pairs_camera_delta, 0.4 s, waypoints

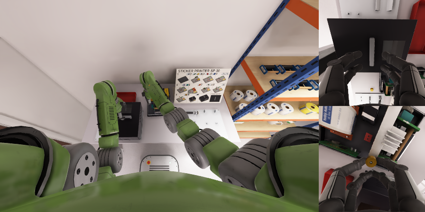R -74 -40 853, -1 50 87, 47 77 -43, 17, tips 19 -18 145, 18 15 146, -18 5 145, -18 -4 145. L -253 49 714, 0 50 87, 0 -87 50, 46, tips 18 31 147, 18 -31 146, -18 -31 147, -18 31 146. Base. Head 0 60. Camera 827, 0 -50 -87

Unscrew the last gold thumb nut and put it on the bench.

R: position x=-1 y=+0 z=-1 rotation rx=-0.1 ry=+0.9 rz=+0.1 grip=+4 thumb thumb_x=+0 thumb_y=-2 thumb_z=-1 index index_x=+0 index_y=+2 index_z=+0 middle middle_x=+0 middle_y=+2 middle_z=+0 ring ring_x=+0 ring_y=-1 ring_z=+0 | L: position x=+0 y=+0 z=-1 rotation rx=+0.0 ry=-0.1 rz=+0.0 grip=+1 thumb thumb_x=+0 thumb_y=+0 thumb_z=+0 index index_x=+0 index_y=-1 index_z=+0 middle middle_x=+0 middle_y=-1 middle_z=+0 ring ring_x=+0 ring_y=+0 ring_z=+0 | base forward=+0 left=+0 turn_left=+0.0
